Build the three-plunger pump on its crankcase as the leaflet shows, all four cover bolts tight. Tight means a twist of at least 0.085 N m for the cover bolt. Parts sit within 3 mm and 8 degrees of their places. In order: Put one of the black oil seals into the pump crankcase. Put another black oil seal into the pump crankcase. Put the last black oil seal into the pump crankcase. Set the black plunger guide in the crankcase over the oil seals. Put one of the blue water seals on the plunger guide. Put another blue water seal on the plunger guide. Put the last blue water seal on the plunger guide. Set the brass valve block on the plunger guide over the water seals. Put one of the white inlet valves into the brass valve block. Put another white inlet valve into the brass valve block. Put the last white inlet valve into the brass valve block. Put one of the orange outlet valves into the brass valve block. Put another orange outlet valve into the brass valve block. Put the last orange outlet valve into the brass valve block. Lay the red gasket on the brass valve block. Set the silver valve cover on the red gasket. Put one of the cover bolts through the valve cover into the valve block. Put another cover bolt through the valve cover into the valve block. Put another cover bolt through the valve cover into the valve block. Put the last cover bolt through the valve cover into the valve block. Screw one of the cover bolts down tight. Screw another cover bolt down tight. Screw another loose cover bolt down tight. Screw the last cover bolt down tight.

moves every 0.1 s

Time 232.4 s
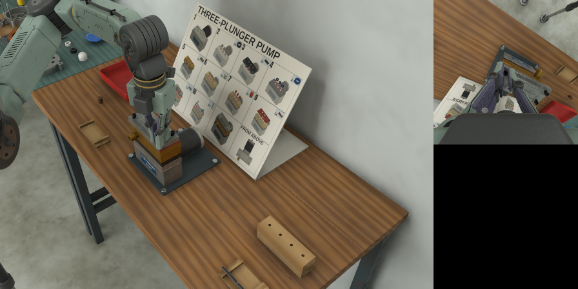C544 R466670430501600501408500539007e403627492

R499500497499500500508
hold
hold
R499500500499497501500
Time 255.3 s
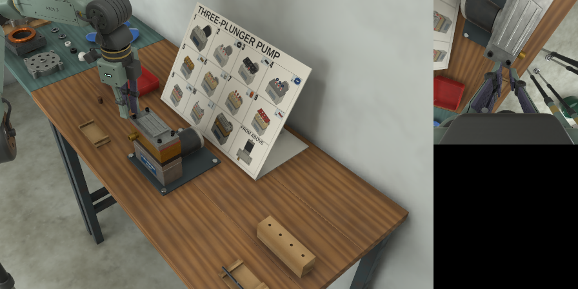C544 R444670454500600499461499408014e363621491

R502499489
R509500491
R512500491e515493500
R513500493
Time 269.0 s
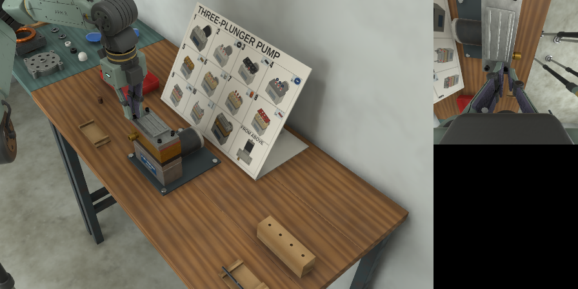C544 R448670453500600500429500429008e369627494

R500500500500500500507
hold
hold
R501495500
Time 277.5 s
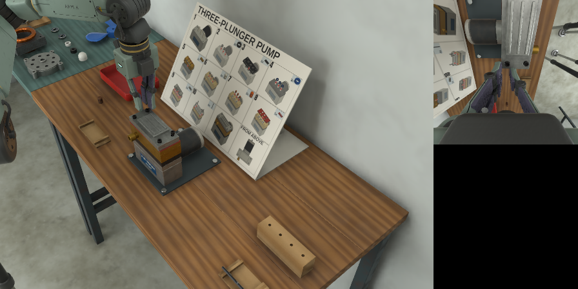C544 R454670461500600500422500437014e370624493

R504500492e506495499
R504501493
R501500497
hold
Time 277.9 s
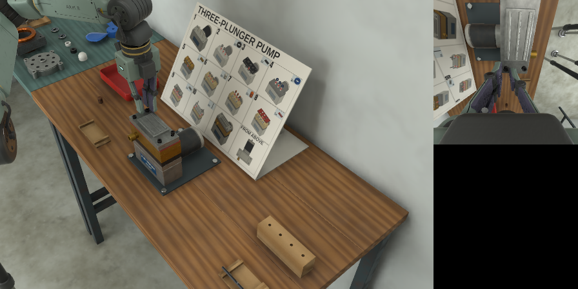C544 R455670459500600500422500437014e372623493

R500500500
R499500501
R494500503
R489500504
R496500498
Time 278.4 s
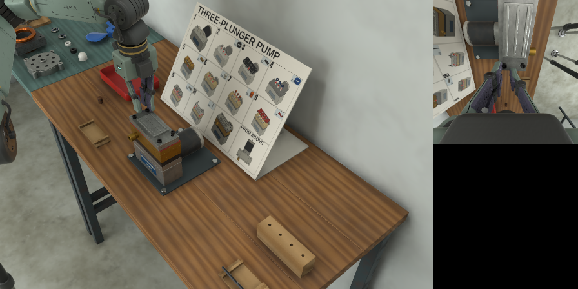C544 R453670460501600500422501437015e370624493

R504500490
R509500485
R510500487
R509500496
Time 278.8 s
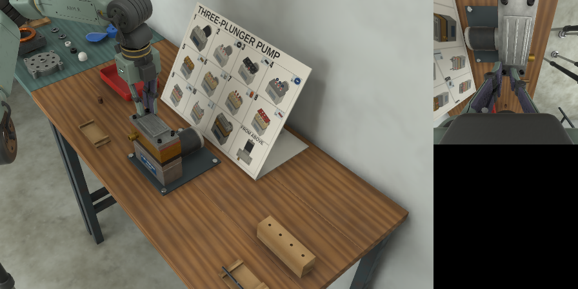C544 R456670456500600501422501437015e374622493

R508500506
R500500512e495502500
R493500514e486501499
R490500514
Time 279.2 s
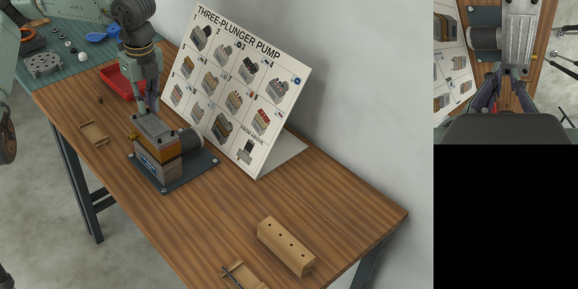C544 R456670459500600499422499437015e373623493

R490500510
R491500501
R493500494
R500500490
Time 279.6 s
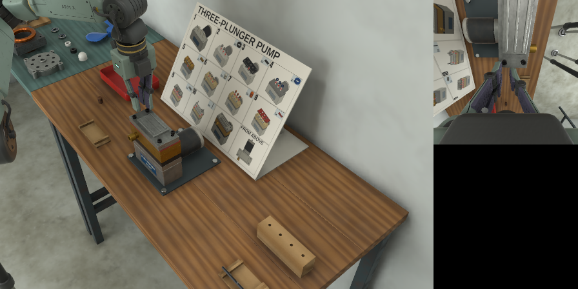C544 R452670461501600500422501437015e369624493

R506500486
R509500484
R511500486
R509499496e511497500
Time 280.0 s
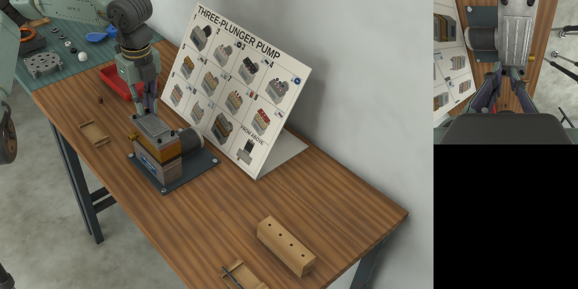C544 R456670456501600501422501437015e375622493

R507499506e504497499
R500500512
R492500514
R490501513
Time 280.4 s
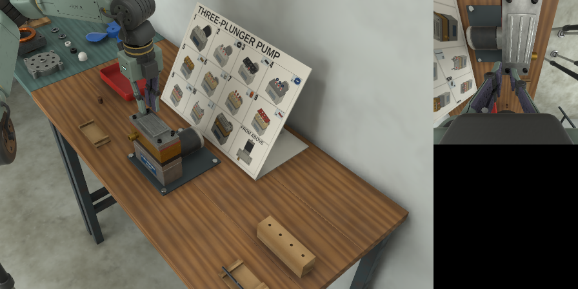C544 R456669459500600499422500437015e373623493

R490501509
R491501501
R493500495
R500500490
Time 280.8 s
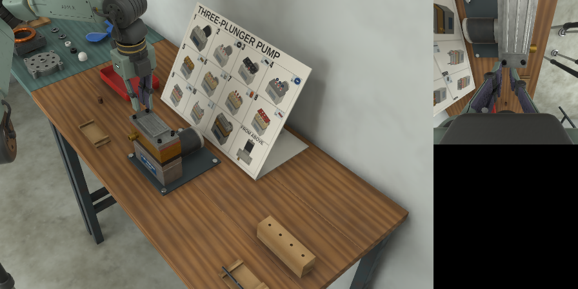C544 R452670461501600500422501437015e369624493

R506500486
R509501484e516494500
R510500486e515494500
R509501496e511497500
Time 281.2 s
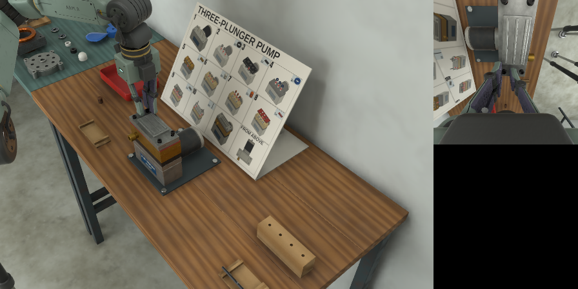C544 R456669456501600501422501437015e374622493

R507501506
R500500512
R493500513
R490501512
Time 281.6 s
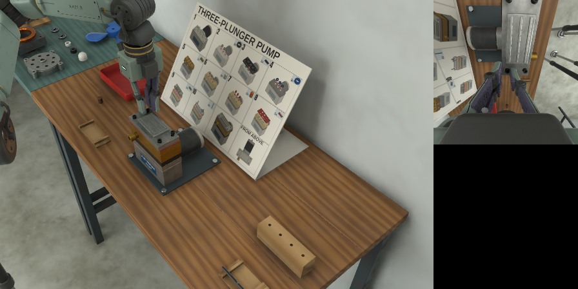C544 R456669459500600499422500437015e373623493

R490501509
R491500502
R493499495
R500500490
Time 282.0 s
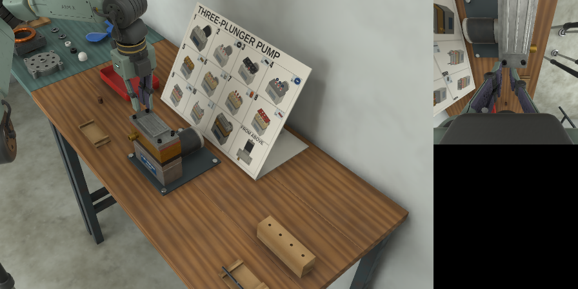C544 R452670461501600500422501437016e369624493

R506500486e512493499
R509500484e516492499
R510501487e516495500
R509501496e511499501
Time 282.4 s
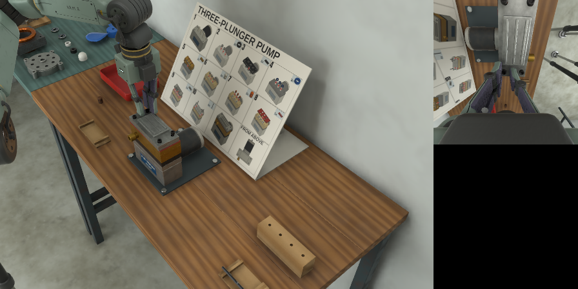C544 R456669456501600501422501437015e374621493

R508501506e505502501
R501500512
R493499514
R491500514
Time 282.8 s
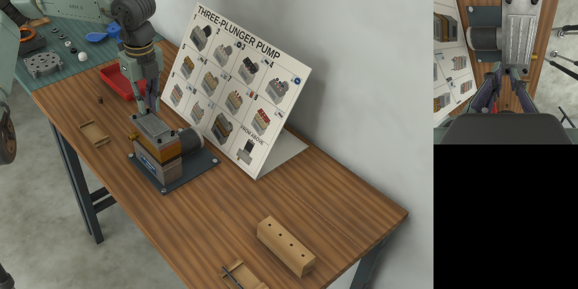C544 R456669459500600500422500437015e373623493

R491500510
R491501502
R492500495
R500500490
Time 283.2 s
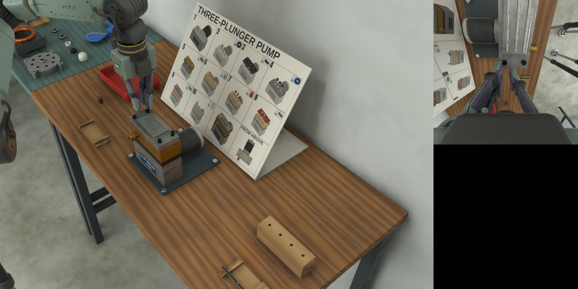C544 R452670461501600500422501437015e369624493

R507500486e512493499
R509500485e515492499
R510499487e516494500
R510500496e512499501
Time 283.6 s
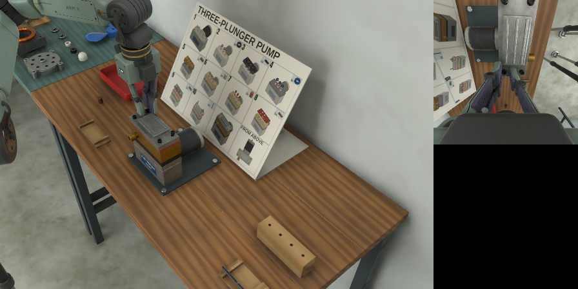C544 R456670456501600501422501437015e374621493

R508500506e505502501
R500500512e495504501
R492500515e487504500
R490500514
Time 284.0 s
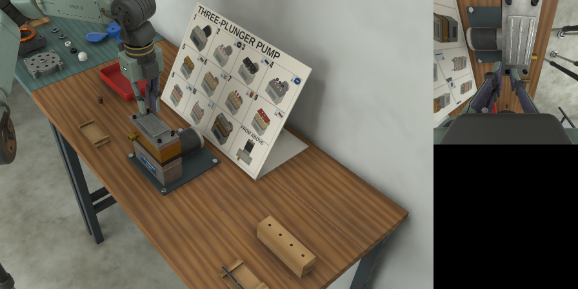C544 R456669459500600499422500437015e373623493

R490500511
R496500501
R503500492
R504500492
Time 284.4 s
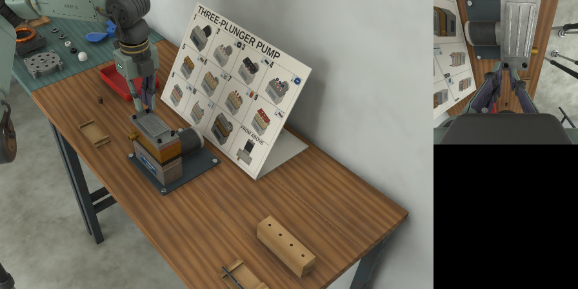C544 R454669460501600500422500437014e371623493

hold
hold
hold
R500500499500481500506e497490496
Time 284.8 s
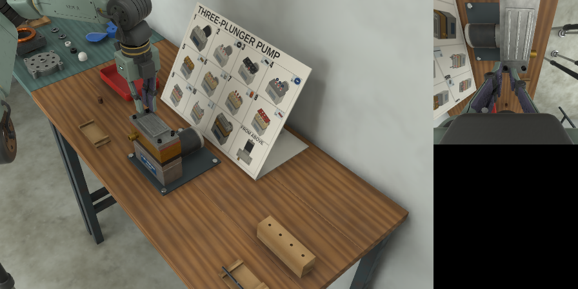C544 R455670459500600500422500437014e372623493

R500500497500462500500
R500500497500455500500e498489496
R500500498499458500481
R500501499499474500500e499497498
